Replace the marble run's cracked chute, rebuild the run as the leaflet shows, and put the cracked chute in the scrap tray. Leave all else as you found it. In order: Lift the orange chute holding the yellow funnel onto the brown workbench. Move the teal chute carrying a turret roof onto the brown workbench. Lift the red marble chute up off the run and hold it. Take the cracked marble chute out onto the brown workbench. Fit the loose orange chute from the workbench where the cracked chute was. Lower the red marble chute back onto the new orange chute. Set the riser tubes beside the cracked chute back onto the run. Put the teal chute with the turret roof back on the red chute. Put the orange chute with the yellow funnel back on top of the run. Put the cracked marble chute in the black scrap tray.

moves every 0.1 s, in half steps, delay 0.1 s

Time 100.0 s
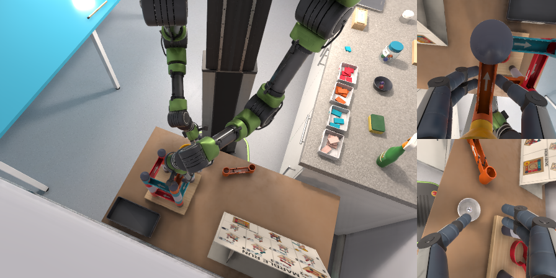C563 R502789384544572446490444418049t500466646i512532647m488532646e471697474 L480743337504600497408505538021t500520644i512482646m488482646e556705390

L502508502
L502510502500500500500
L502498502
hold
hold
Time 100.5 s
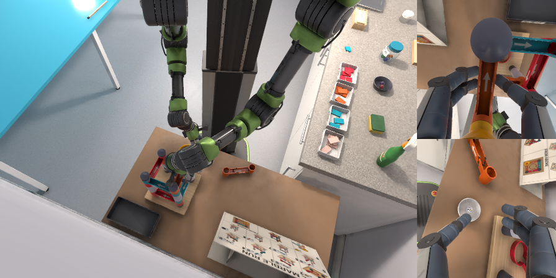C563 R502789384544572446490444418049t500466646i512532647m488532646e471697474 L480743337504600497408505538021t500520644i512482646m488482646e556705390

hold
hold
hold
L504490503
L504482501
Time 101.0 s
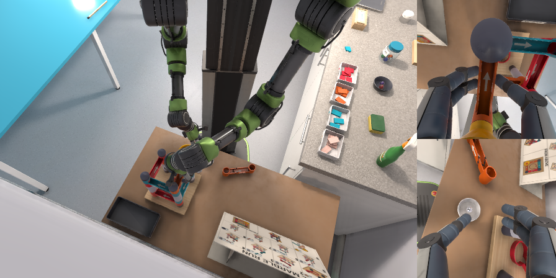C563 R502789383544572446490444418049t500466646i512532647m488532646e471697474 L480743337504600497408505538021t500520644i512482646m488482646e556705390

L504486503496500501500
L504494503494500503500
L503496504489500505500
L503492504489502505500
